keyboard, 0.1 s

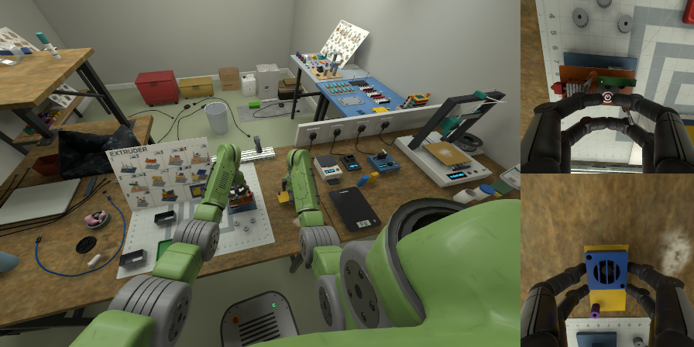R 147 746 470, 0 100 0, 22 0 -97, 54, tips 18 -35 146, 18 35 146, -18 35 146, -18 -35 146. L -116 714 463, 0 100 0, -96 0 -27, 9, tips 18 12 131, 18 -13 130, -18 -6 130, -18 6 130. Base. Camera 789, 0 78 63, 100 0 0

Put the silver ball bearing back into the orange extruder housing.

R> x15 L> d1 f2 l1 x9
